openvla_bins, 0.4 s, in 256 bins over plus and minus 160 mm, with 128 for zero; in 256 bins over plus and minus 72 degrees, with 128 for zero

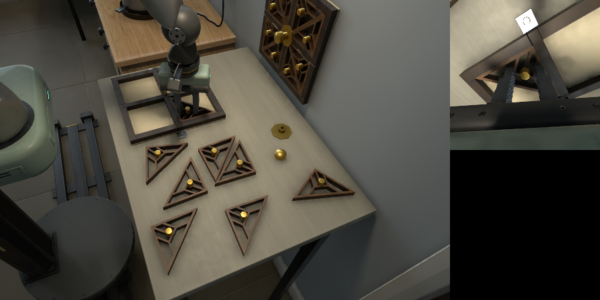R -95 -107 780, -4 61 79, -100 -5 -1, 30. Camera 1403, 4 -62 -79

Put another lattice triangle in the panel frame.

133 121 112 128 128 128 70
